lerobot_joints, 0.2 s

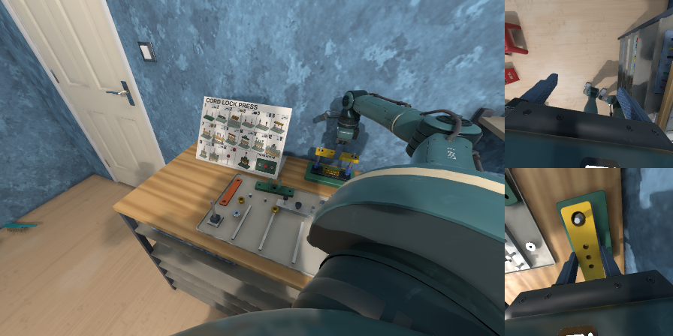R joints 39 86 -41 55 89 -87 -59, 323 -717 949, 0 0 -100, 43 -90 0, 40. L joints 98 75 -79 129 94 -99 63, 365 300 1076, 17 3 -98, 17 -99 0, 110. Torso joints 415. Base. Head -42 38. Camera 93 -58 1356, 58 -53 -62, -67 -74 0
{"right_j1.pos": 39.1, "right_j2.pos": 86.5, "right_j3.pos": -41.3, "right_j4.pos": 54.8, "right_j5.pos": 89.1, "right_j6.pos": -86.6, "right_j7.pos": -58.7, "right_grip.pos": 36, "left_j1.pos": 97.7, "left_j2.pos": 74.8, "left_j3.pos": -78.6, "left_j4.pos": 128.5, "left_j5.pos": 94.4, "left_j6.pos": -99.1, "left_j7.pos": 63.5, "left_grip.pos": 100, "t1.pos": 415.3, "forward.pos": 0.0, "left.pos": 0.0, "turn_left.pos": 0.0, "pan.pos": -42.0, "tilt.pos": 38.1}

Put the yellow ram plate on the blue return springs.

{"right_j1.pos": 38.8, "right_j2.pos": 86.0, "right_j3.pos": -41.4, "right_j4.pos": 54.2, "right_j5.pos": 88.9, "right_j6.pos": -86.0, "right_j7.pos": -58.9, "right_grip.pos": 27, "left_j1.pos": 97.6, "left_j2.pos": 74.8, "left_j3.pos": -78.6, "left_j4.pos": 128.5, "left_j5.pos": 94.4, "left_j6.pos": -99.0, "left_j7.pos": 63.5, "left_grip.pos": 100, "t1.pos": 415.4, "forward.pos": 0.0, "left.pos": 0.0, "turn_left.pos": 0.0, "pan.pos": -41.9, "tilt.pos": 38.1}
